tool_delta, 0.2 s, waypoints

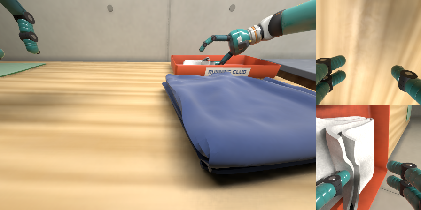R 202 89 531, -84 47 28, -47 -88 5, 50, tips 0 -34 146, 12 33 147, -12 33 147. L -244 21 218, 8 100 -5, -10 6 99, 62, tips 0 40 146, 12 -39 147, -12 -39 147. Base. Head 0 32. Camera 154, 0 53 85, 100 0 0

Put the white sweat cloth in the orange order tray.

R501500504506501499500t500500500i500501500m500500500 L500500500500500500501t500500500i500500500m500499500
